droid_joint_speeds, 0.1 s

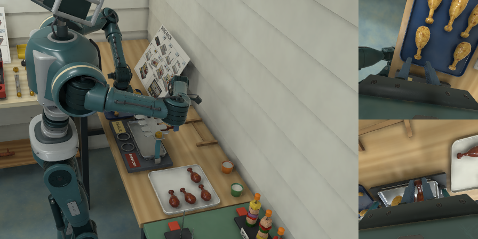R joints 82 23 -98 91 -97 79 69, 461 -66 124, -1 0 -100, 0 -100 0, 20. L joints 86 44 -126 128 63 -77 7, 289 224 58, -2 26 -97, 100 9 1, 34. Torso joints 500. Base. Camera -150 -1492 1209, 33 76 -56, 93 -34 9

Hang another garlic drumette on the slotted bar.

[0.14, 0.12, 0.06, 0.40, 0.09, 0.15, 0.29, 0.84, -0.39, 0.10, 0.14, -0.18, -0.28, 0.00, -0.12, 0.69, -0.011, 0.000, 0.000, 0.00]
